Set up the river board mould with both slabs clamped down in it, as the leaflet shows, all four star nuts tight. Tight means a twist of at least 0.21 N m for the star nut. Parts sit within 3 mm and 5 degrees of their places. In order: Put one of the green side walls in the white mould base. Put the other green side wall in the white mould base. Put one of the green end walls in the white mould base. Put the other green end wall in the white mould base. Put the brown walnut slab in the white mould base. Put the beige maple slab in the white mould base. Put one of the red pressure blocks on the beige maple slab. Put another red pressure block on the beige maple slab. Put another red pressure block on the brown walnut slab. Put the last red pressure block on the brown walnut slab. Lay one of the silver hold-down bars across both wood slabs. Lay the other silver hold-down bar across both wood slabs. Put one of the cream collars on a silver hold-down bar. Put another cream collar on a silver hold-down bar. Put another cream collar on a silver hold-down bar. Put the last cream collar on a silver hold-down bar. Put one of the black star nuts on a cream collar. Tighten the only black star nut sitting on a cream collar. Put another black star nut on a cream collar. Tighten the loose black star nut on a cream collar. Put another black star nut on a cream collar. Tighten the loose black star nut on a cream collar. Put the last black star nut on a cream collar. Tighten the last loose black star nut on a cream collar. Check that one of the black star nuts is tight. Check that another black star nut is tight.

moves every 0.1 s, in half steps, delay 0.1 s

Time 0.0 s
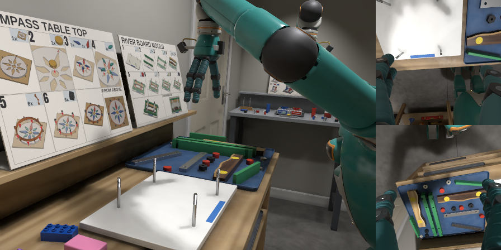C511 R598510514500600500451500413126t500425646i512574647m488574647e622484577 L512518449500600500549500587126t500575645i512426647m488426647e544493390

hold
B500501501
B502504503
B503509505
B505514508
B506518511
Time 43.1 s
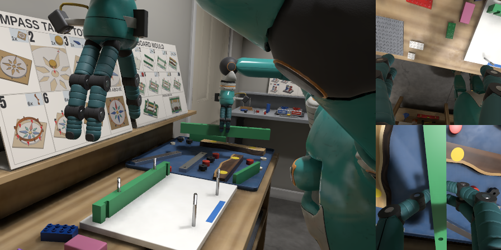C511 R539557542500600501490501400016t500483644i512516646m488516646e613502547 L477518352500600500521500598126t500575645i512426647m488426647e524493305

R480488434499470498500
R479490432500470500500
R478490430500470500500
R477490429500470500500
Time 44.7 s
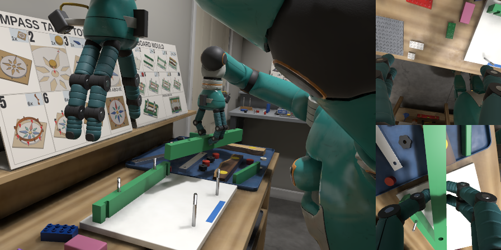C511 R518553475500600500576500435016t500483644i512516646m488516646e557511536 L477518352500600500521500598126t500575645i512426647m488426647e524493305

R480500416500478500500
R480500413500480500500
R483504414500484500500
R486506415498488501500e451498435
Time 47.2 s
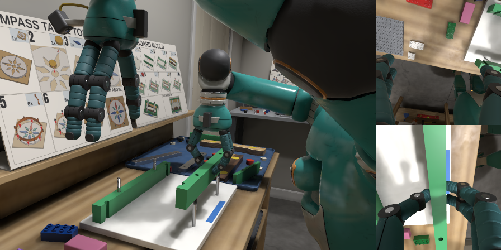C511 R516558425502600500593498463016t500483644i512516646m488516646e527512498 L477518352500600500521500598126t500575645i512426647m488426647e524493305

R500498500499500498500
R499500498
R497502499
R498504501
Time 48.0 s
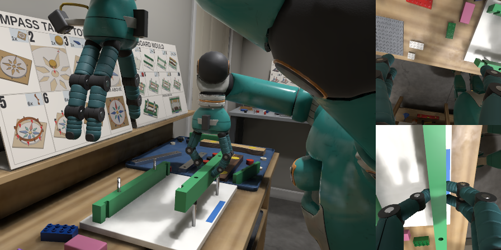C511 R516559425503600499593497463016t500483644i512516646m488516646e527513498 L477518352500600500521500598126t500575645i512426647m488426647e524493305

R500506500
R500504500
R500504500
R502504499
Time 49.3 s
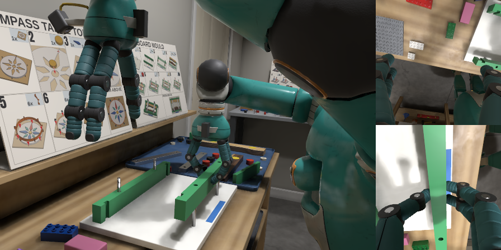C511 R516563425502600499593498463016t500483644i512516646m488516646e527516498 L477518352500600500521500598126t500575645i512426647m488426647e524493305

R502502499
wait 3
Rt500529484i500474487
R501498502
hold
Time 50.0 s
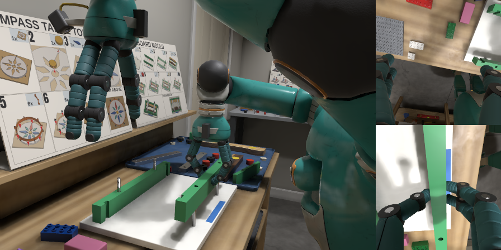C511 R516564425502600499593497463016t500483644i512516646m488516646e527516498 L477518352500600500521500598126t500575645i512426647m488426647e524493305

R501500502
R500502500
R498502501
R500504500
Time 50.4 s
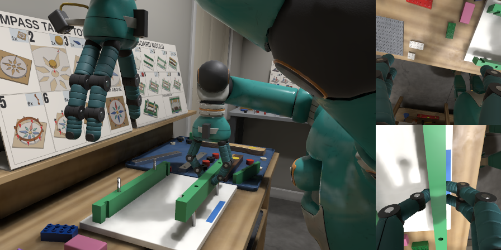C511 R516564425502600499593498463016t500483644i512516646m488516646e527516498 L477518352500600500521500598126t500575645i512426647m488426647e524493305

R500498500
hold
hold
hold
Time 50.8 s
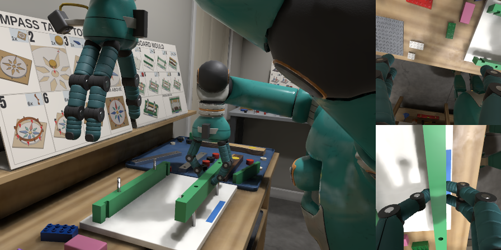C511 R516564425502600499593497463016t500483644i512516646m488516646e527516498 L476518352500600500521500598126t500575645i512426647m488426647e524493305

hold
hold
hold
R500500500
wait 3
R499498498
hold
hold
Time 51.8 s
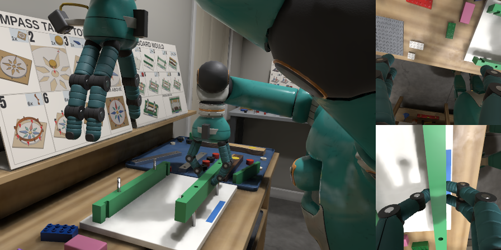C511 R516564425503600499593497463016t500483644i512516646m488516646e527517498 L477518352500600500521500598126t500575645i512426647m488426647e524493305

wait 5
R500500500
R500502500
R502502499
R502502499
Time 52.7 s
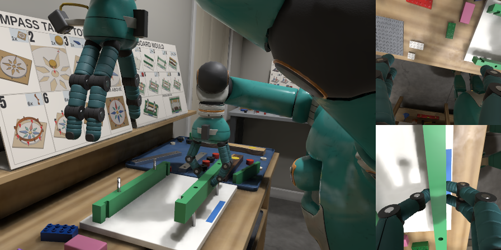C511 R516565425502600499593497463016t500483644i512516646m488516646e527517498 L477518352500600500521500598126t500575645i512426647m488426647e524493305

R500502500
R500504500
R500506500
R498506501
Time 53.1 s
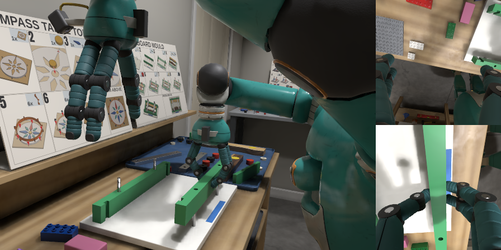C511 R516566425502600499593497463016t500483644i512516646m488516646e527517498 L477518352500600500521500598126t500575645i512426647m488426647e524493305

R499508503
R501510502
R502508499
R502508499
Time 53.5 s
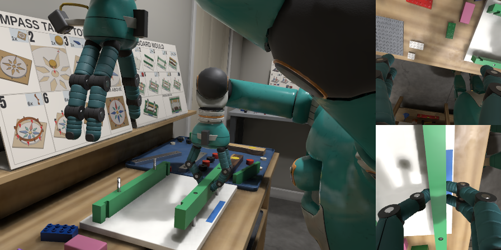C511 R516568425502600499593497463016t500483644i512516646m488516646e527519498 L477518352500600500521500598126t500575645i512426647m488426647e524493305

R500508500
R500510500
R499510498
R499510498
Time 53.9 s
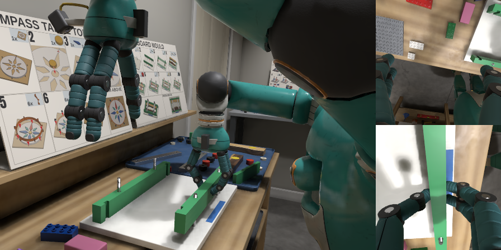C511 R516570425502600499593497463016t500483644i512516646m488516646e527520498 L477518352500600500521500598126t500575645i512426647m488426647e524493305

R500508500
R502508499
R502508499
R502508499
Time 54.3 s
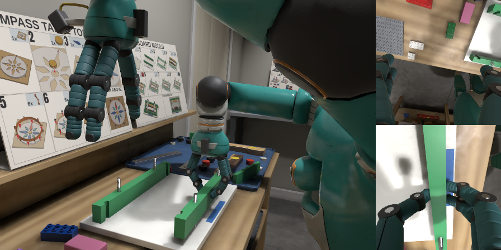C511 R516572425502600499593497463016t500483644i512516646m488516646e526521498 L477518352500600500521500598126t500575645i512426647m488426647e524493305

R501508502
R501510502
R501510502
R500508500
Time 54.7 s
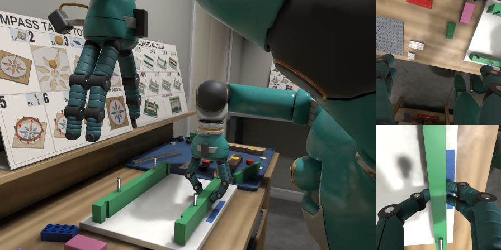C511 R516575425502600499593497463016t500483644i512516646m488516646e526523499 L477518352500600500521500598126t500575645i512426647m488426647e524493305

R500508500
R500506500
R500502500
hold
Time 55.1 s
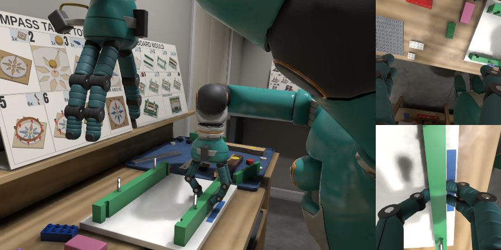C511 R516576425502600499593497463017t500482644i512516646m488516646e526524499 L477518352500600500521500598126t500575645i512426647m488426647e524493305

hold
R500502500t500518492i500483493m500484494
Rt500503499i500497499m500497499
Rt500499500i500501500m500501500
R500502500502500499500t500498500i500503500m500503500
Rt500497500i500503500m500503500
Rt500494500i500507500m500507500
Rt500492500i500507500m500507500
Rt500495500i500506500m500506500
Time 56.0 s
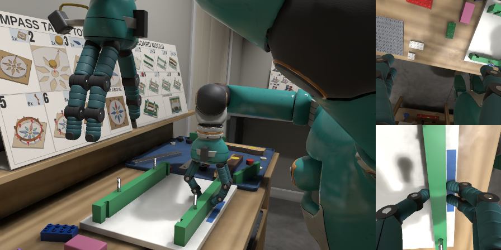C511 R516577425503600500593497463024t500479645i512520646m488520646e526524498 L477518352500600500521500598126t500575645i512426647m488426647e524493305

Rt500497501
hold
hold
hold
R498492501
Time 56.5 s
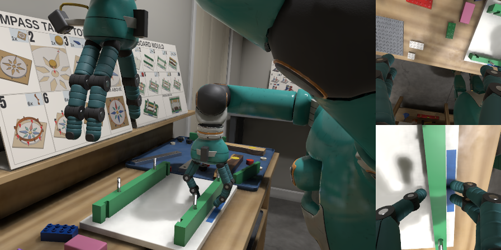C511 R516577425503600500593497463036t500473646i512526646m488526646e526524498 L477518352500600500521500598126t500575645i512426647m488426647e524493305

R498480501
R498462501498502501500
R499446503499504503500
R499428516499508503500
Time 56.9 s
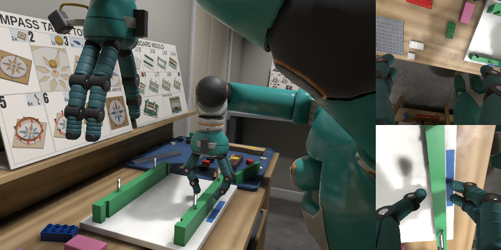C511 R516571425502600499593498462036t500473646i512526646m488526646e527522499 L477518352500600500521500598126t500575645i512426647m488426647e524493305

R500422536501512502500t500501500e517450529
R504444565501518502500
R508472590501522502500
R508490599500524500500t500504499i500497500m500497500
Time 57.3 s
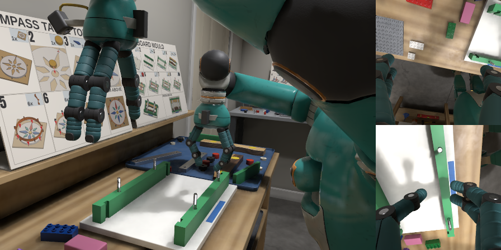C511 R516557436500600499588500452035t500474646i512526646m488526646e531513506 L477518351500600500521500598126t500575645i512426647m488426647e524493305

R508496599499524498500t500501500i500498500m500498500
R509496597502524499500t500505498i500497499m500497499e564494577
R509496597502526499500t500499500i500501500m500501500
R508494599500526500500t500500501i500499500m500499500
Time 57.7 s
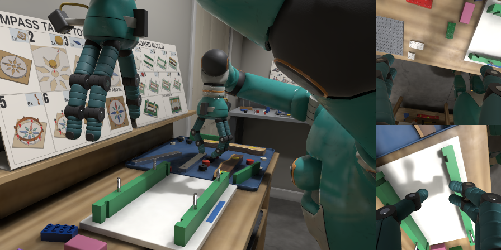C511 R518555458500600499577500436030t500477645i512523646m488523646e543513524 L477517352500600500521500598126t500575645i512426647m488426647e525492305

R509496601501524497500t500498501i500501501m500501501
R508494599502524499500t500504499i500497499m500497499
R508498599500526500500t500501500i500498500m500498500
R510498598500526500500t500506498i500496499m500496499
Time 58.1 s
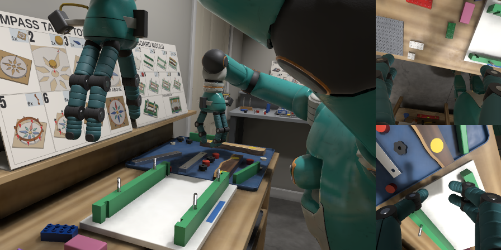C511 R520555480500600499564499423029t500477645i512523646m488523646e561512538 L477518352500600500521500598126t500575645i512426647m488426647e525492305

R508496599502524499500t500500501i500499501m500499501
R506498600502524499500t500505499i500497500m500497500
R505498601502524499500t500498501i500501501m500501501
R506500600500524500500i500500501
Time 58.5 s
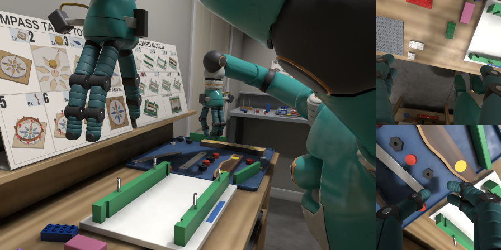C511 R522554503501600499547499412023t500480645i512520646m488520646e579510546 L477518352500600500521500598126t500575645i512426647m488426647e525492305

R506502600501524502500i500501500m500501500
R508502599503524501500
R509502597502524499500
R510504598502524499500
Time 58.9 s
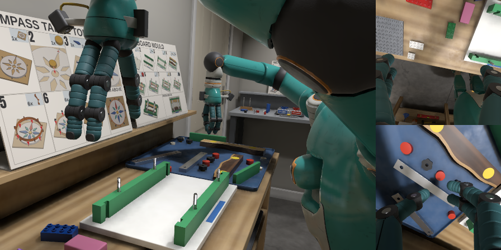C511 R524554525500600499530499405026t500478645i512521646m488521646e592508549 L477518352500600500521500598126t500575645i512426647m488426647e525492305

R510506598500524500500
R510506598500524500500
R509504601503524501500
R506504600503524501500
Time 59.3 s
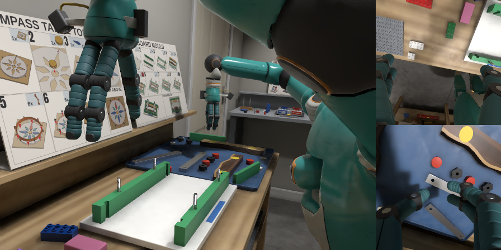C511 R526556547500600499512499401026t500478645i512521646m488521646e599506549 L477518352500600500521500598126t500575645i512426647m488426647e525492305

R508506599502524499500
R509506601502524499500t500504499i500497499m500497499
R509508601500524500500t500501500i500501500m500501500
R508506599500524500500t500504499i500497500m500497500e475508499
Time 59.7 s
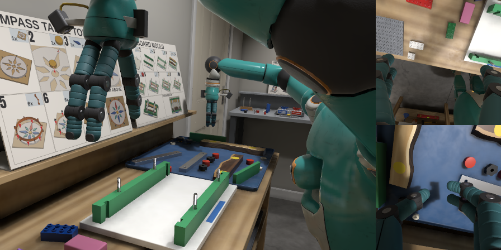C511 R528557570500600499493499400024t500479645i512520646m488520646e599508549 L477518352500600500521500598126t500575645i512426647m488426647e525492305

R506506600503524501500t500499501i500500501m500500501
R505504601503524501500
R507508597502522499500
R505520580502518499500
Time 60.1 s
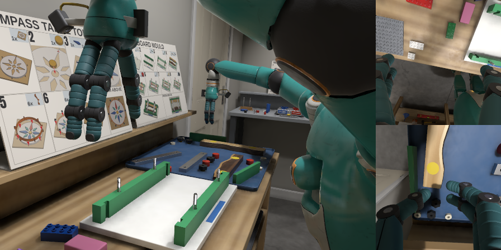C511 R530558592500600498475498403024t500479646i512520647m488520647e591511549 L477518352500600500521500598126t500575645i512426647m488426647e525492305

R503530563503516501500
R502538548503512501500
R499548525502506499500
R497552508
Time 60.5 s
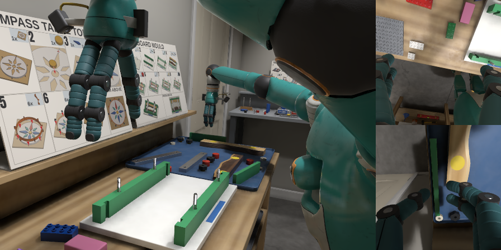C511 R531566605500600498465498406024t500479646i512520647m488520647e577516547 L477518352500600500521500598126t500575645i512426647m488426647e525492305

R497540504
R499522503
hold
hold
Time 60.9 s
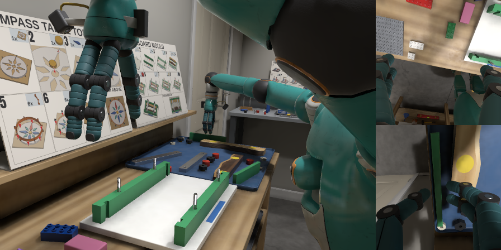C511 R531573605500600499465499406024t500479646i512520647m488520647e576520547 L477518352500600500521500598126t500575645i512426647m488426647e525492305

hold
R500504500
R500508500t500502499i500499499m500499499
R498512501503500501500t500501500i500499500m500499500
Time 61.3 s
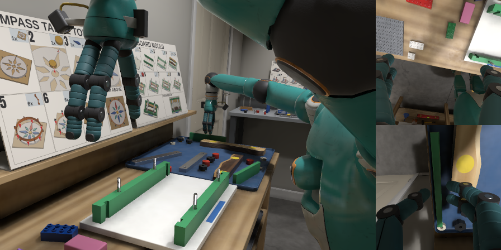C511 R531574605500600499465499406024t500479646i512520647m488520647e576521547 L477518352500600500521500598126t500575645i512426647m488426647e525492305

R496518502
R499522503t500505498i500496499m500496499
R499522503t500502500i500498500m500498500
R499516503t500505499i500497499m500497499
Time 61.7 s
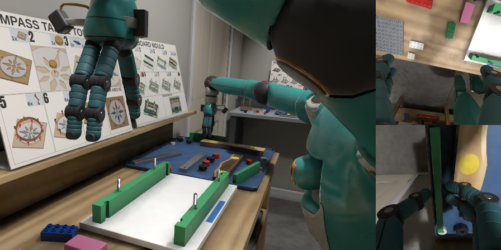C511 R530578606500600500465500406019t500482645i512518646m488518646e577522548 L477518352500600500521500598126t500575645i512426647m488426647e525492305

R498510501t500498501i500501501m500501501
R498504501t500499500i500501500m500501500
hold
Rt500499500
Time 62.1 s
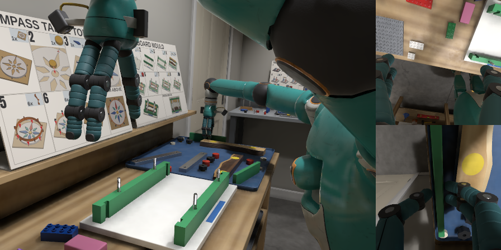C511 R530580606500600500465500406019t500482645i512518646m488518647e576523547 L477518352500600500521500598126t500575645i512426647m488426647e525492305

Rt500503500i500496500m500496500
Rt500504500
Ri500496500m500496500
Rt500504500i500495500m500495500
Rt500504500m500495500
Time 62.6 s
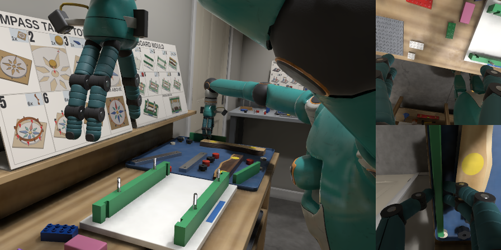C511 R530580606500600500465500406012t500485645i512514646m488514646e576523547 L477518352500600500521500598126t500575645i512426647m488426647e525492305

Rt500502500i500495500
Rt500506497i500496498m500496498
Rt500518490i500486493m500487493
Rt500529482i500478488m500478488
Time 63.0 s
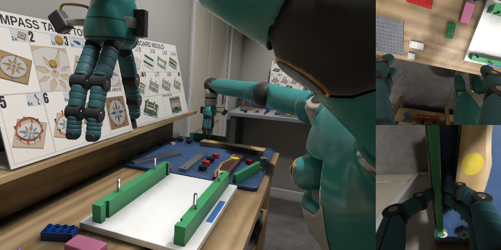C511 R530579606500600500465500406009t500487645i512512647m488512647e576523547 L477518352500600500521500598126t500575645i512426647m488426647e525492305

Rt500530481i500476487m500476487
hold
Ri500476487m500476487
Rt500528483
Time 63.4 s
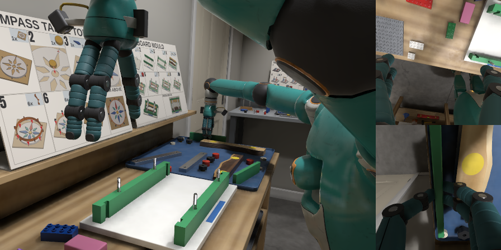C511 R530580606500600500465500406006t500489644i512511646m488511646e576523547 L477518352500600500521500598126t500575645i512426647m488426647e525492305

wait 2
R500492500
R502480499500502500500
R503464496
R505452493
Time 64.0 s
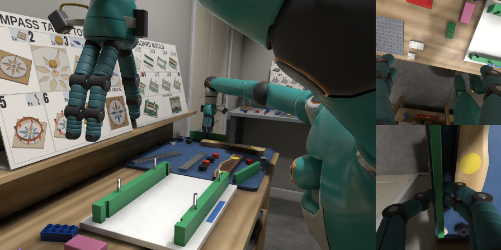C511 R530577606500600500464500407006t500489644i512511646m488511646e576523547 L477518352500600500521500598126t500575645i512426647m488426647e525492305

R515450477
R522454460
R531456446
R533458433498502501500
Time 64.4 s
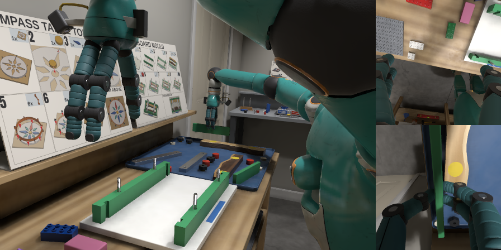C511 R534566600500600501464501407006t500489644i512511646m488511646e587516550 L477518352500600500521500598126t500575645i512426647m488426647e525492305

R532464423
R524468416
R513474412
R502480411497502499500
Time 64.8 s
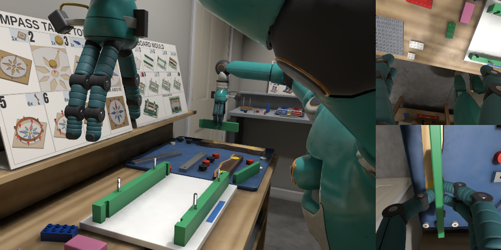C511 R540558582500600501463501407006t500489644i512511646m488511646e605506549 L477518352500600500521500598126t500575645i512426647m488426647e525492305

R492484410
R482488413
R475492412
R472496411
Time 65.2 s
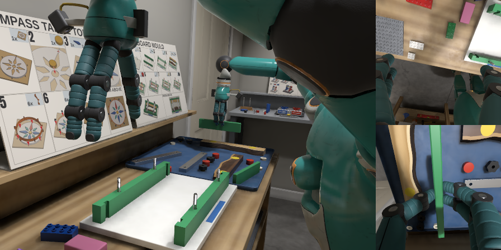C511 R537555563500600500462500407006t500489644i512511646m488511646e610501547 L477518352500600500521500598126t500575645i512426647m488426647e525492305

R473496413
R476496413
R476494413
R476494413
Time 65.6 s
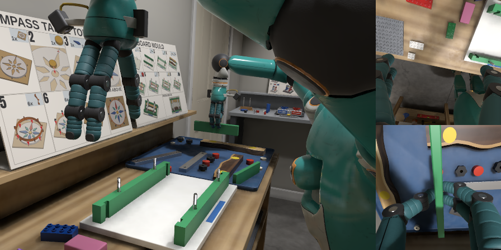C511 R532554543500600500462500407006t500489644i512511646m488511646e606503548 L477518352500600500521500598126t500575645i512426647m488426647e525492305

R476494413e456512502
R475494412
R475494412
R477500411
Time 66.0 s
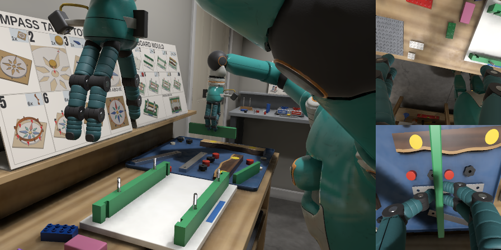C511 R526553524500600500462500407006t500489644i512511646m488511646e597507549 L477518352500600500521500598126t500575645i512426647m488426647e524493305

R477498411
R475496412e427512485
R473496413
R469496413
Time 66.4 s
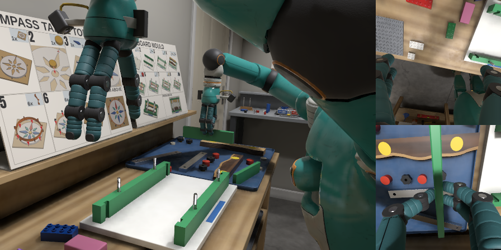C511 R521553504500600500462500407006t500489644i512511646m488511646e582510547 L476518352500600500521500598126t500575645i512426647m488426647e524493305

R468496415
R468498415
R466500416t500527484i500475487m500475487
R464502417
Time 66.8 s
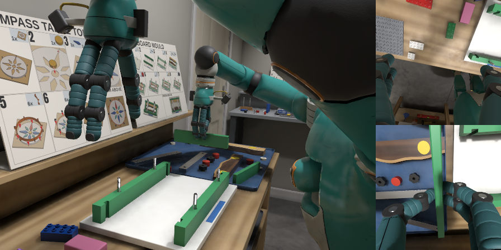C511 R514552485500600500462500407006t500489644i512511646m488511646e563513540 L477518352500600500521500598126t500575645i512426647m488426647e524493305

R463502415e431486443
R463502415e441474442
R465500419
R469500422
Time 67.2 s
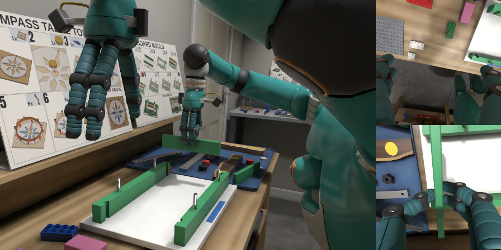C511 R505552466500600500462500407006t500489644i512511646m488511646e547511528 L477517352500600500521500598126t500575645i512426647m488426647e525492305

R468500420
R464494417
R466496416e455490426
R468500415
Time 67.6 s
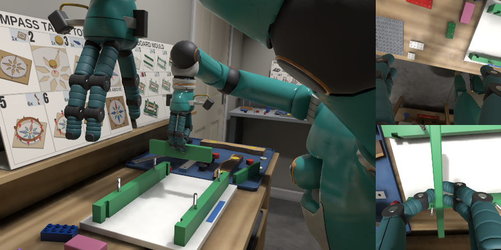C511 R498552448500600500462500407006t500489644i512511646m488511646e535511513 L476518352500600500521500598126t500575645i512426647m488426647e525492305

R467502414
R467500414
R469502413
R471500412
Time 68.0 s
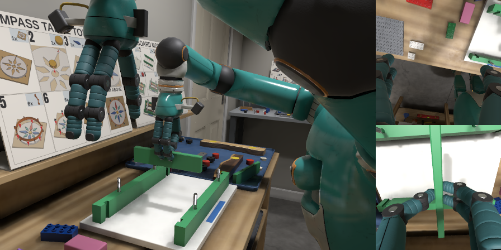C511 R491552428501600500462500407006t500489644i512511646m488511646e527509494 L477518352500600500521500598126t500575645i512426647m488426647e525492305

R470500414
R468498415e492488405
R467504418
R469516422
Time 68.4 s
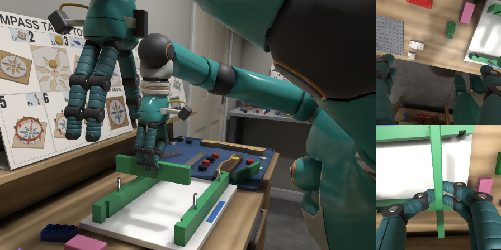C511 R483553409501600500462500407006t500489644i512511646m488511646e523508473 L476518352500600500521500598126t500575645i512426647m488426647e524493305

R476530440
R489544470
R495544491
R498530501
